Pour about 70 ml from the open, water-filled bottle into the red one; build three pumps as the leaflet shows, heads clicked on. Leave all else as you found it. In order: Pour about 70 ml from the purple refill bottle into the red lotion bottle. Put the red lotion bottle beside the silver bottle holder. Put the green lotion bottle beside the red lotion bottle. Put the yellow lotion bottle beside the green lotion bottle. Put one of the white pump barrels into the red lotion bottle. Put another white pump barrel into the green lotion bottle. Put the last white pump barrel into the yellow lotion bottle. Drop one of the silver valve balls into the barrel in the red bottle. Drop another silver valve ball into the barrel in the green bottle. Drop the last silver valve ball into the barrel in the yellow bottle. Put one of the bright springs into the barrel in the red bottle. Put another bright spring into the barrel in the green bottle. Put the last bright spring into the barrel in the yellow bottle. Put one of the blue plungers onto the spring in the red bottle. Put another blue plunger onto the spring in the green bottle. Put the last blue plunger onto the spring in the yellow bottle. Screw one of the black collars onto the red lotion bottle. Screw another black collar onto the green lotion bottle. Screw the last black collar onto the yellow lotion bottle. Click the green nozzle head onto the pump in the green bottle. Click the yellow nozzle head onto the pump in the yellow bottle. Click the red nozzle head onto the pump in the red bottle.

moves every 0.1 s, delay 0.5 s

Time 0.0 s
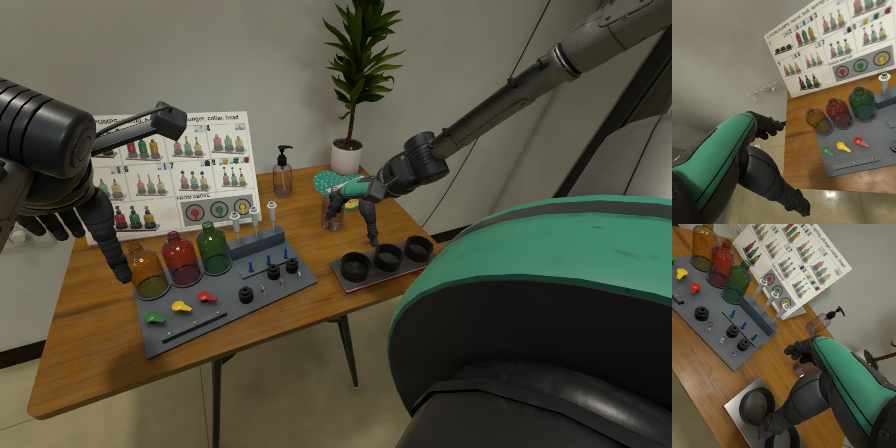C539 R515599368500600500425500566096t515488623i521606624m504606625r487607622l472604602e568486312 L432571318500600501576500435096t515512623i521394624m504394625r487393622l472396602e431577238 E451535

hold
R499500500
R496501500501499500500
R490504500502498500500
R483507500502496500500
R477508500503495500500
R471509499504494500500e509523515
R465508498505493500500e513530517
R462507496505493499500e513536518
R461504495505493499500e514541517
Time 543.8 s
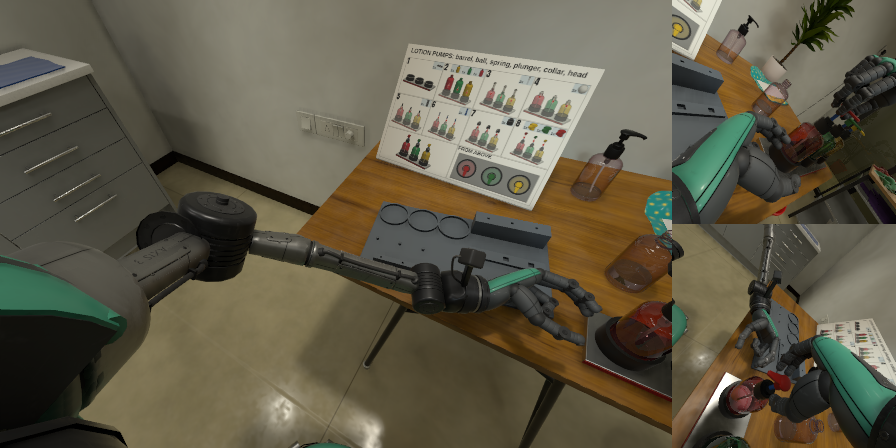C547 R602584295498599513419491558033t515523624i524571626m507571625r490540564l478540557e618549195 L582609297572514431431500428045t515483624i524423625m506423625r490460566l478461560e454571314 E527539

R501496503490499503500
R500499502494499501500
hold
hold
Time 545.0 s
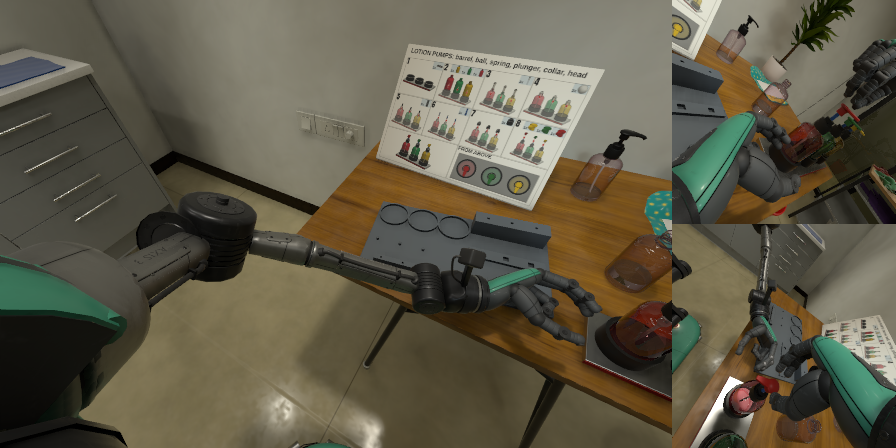C547 R602577295495600502419495558027t515526624i524567626m507568625r490540566l479539559e618549203 L582609297572514431431500428045t515483624i524423625m506423625r490460566l478461560e454571314 E527539

Rt500504500m500495500
Rt500504500
Rt500505499i499497499m499498499
Rt500501500i500500499m499500500
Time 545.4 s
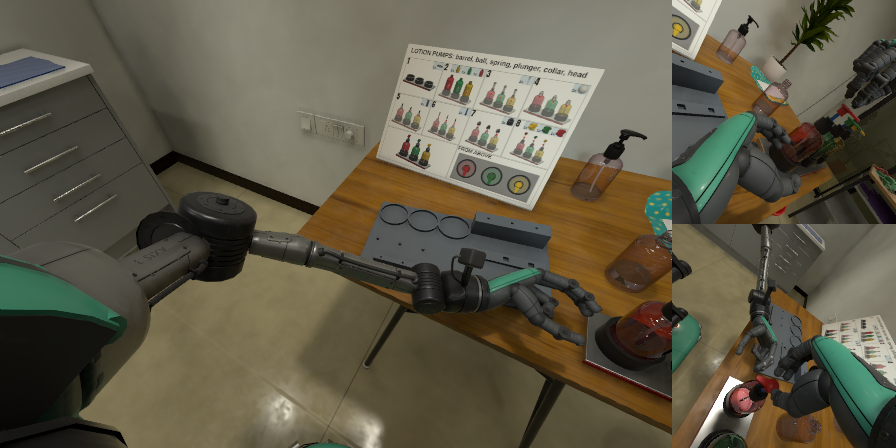C547 R602577295495600502419495558016t515531624i524560626m507563625r490540566l479539559e618549203 L582609297572514431431500428045t515483624i524423625m506423625r490460566l478461560e454571314 E527539

Rt500501500i500501500
Rm500500501
hold
hold
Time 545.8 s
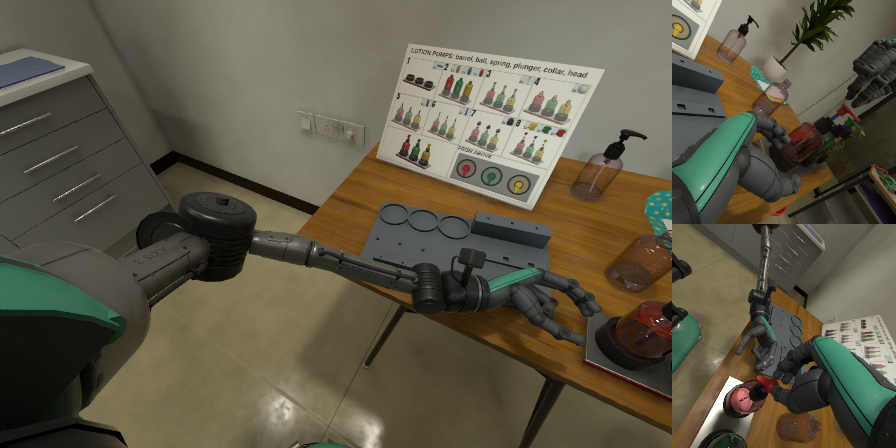C547 R602577295495600502419495558006t515535624i524556626m507557625r490540566l479539559e618549203 L582609297572514431431500428045t515483624i524423625m506423625r490460566l478461560e454571314 E527539

hold
R500500499
R500501499
R500503499
R500503499
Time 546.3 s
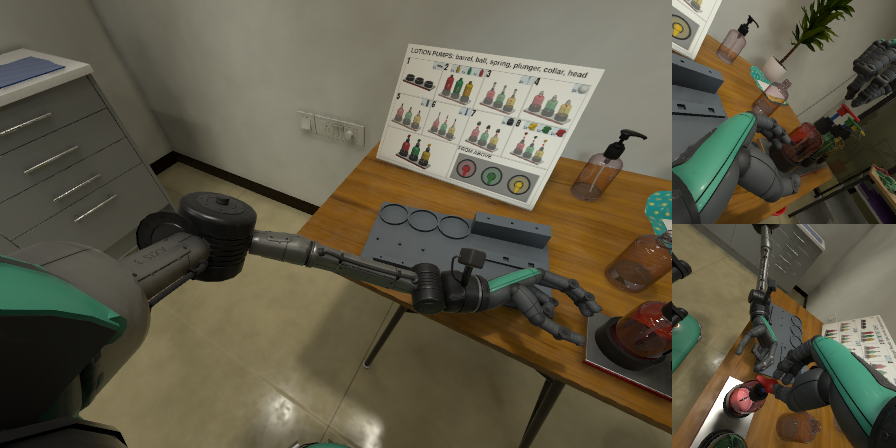C547 R602577295495600502419495558004t515538624i524556625m506556626r490540566l479539559e618549203 L582609297572514431431500428045t515483624i524423625m506423625r490460566l478461560e454571314 E527539

R500503499
R500503499
R500503500
R500502500
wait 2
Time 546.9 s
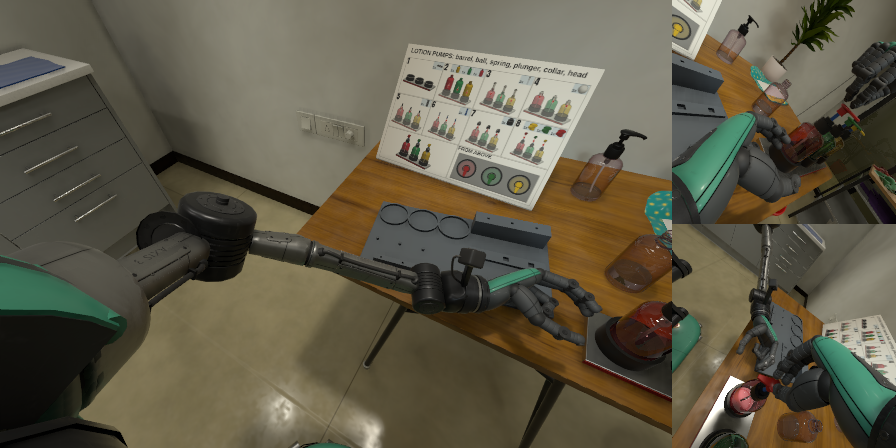C547 R603578295495600502419495558004t515538624i524556625m506556626r490540566l479539559e618549202 L582609297572514431431500428045t515483624i524423625m506423625r490460566l478461560e454571314 E527539

Rt500499500
hold
Rm501501500
R500499500
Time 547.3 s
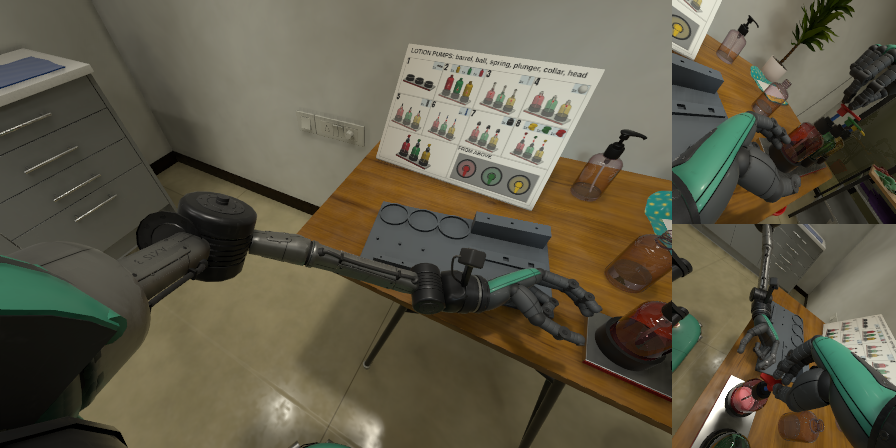C547 R603579295495600502419495558004t515538624i524556625m506556625r490540566l479539559e618550202 L582609297572514431431500428045t515483624i524423625m506423625r490460566l478461560e454571314 E527539

R500497500
R501497499
hold
R501500499m499499500
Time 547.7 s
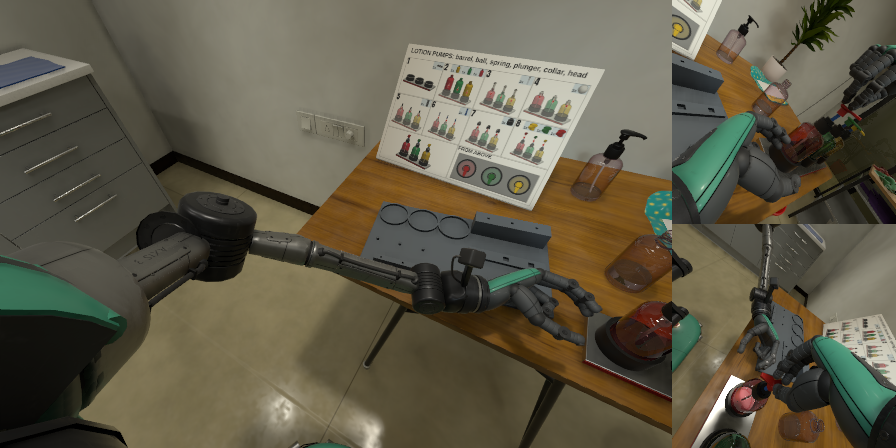C547 R603579295495600502419495558004t515538624i524556625m506556625r490540566l479539559e618550202 L582609297572514431431500428045t515483624i524423625m506423625r490460566l478461560e454571314 E527539

hold
R500501499
R500502499
hold
